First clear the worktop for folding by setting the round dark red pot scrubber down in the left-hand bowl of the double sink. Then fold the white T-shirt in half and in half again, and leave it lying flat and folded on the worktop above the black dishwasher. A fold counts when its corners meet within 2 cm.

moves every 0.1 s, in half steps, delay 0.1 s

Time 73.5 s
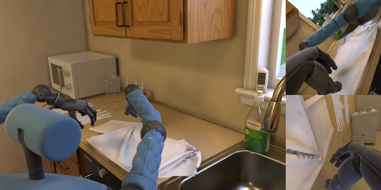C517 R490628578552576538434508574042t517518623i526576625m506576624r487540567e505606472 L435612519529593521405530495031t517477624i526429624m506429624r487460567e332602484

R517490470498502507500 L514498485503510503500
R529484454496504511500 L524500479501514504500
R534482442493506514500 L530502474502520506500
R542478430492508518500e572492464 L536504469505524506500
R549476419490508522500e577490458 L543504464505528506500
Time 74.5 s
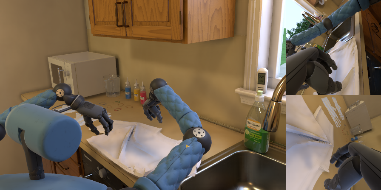C517 R513621542529594521442500581042t517518623i526576625m506576624r487540567e543605449 L457616501526595517410518539031t517477624i526429624m506429624r487460567e355602489

R562498413485506523500 L568512429507528505500
R563504414484506521500m500499500 L570514425507528505500
R560506417484506521500m500499500 L570514425507528505500e579500493
R557506419486506520500 L568514426505526503500e579494488
R557508422487506519500 L565516428505522503500e576498485
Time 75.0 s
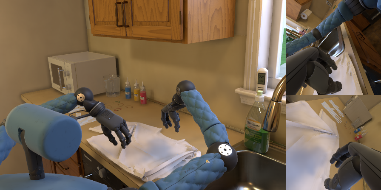C517 R530622519510599507447499585040t517519623i526575625m506575624r487540567e557611431 L477620481526595515422511562031t517477624i526429624m506429624r487460567e375601488

R551510430489504515500 L559516434504518502500e565490481
R543514440491502511500 L551520440504516502500e551480477
R532516451494502508500 L542520451503510500500e540472476
R526516459 L536520456502506499500e531472478
R521516469 L530518464e524478479
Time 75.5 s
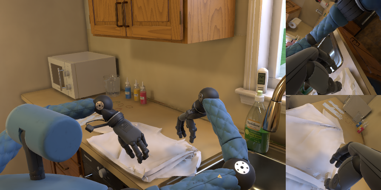C517 R541627503500600501449500586040t517519623i526575625m506575624r487540567e563616417 L491626466526595515430508571031t517477624i526429624m506429624r487460567e389594481

R515514474498500501500 L522514471e521480482
R511512482 L514512480500500500500
R505504488 L508504485
R501502492 L502502490
L497500497
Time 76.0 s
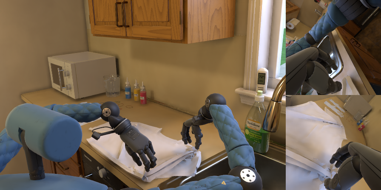C517 R544630499500600500449500586040t517519623i526575625m506575624r487540567e565617413 L495629461526595515430508571031t517477624i526429624m506429624r487460567e392591478

hold
hold
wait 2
R496496501
hold
hold
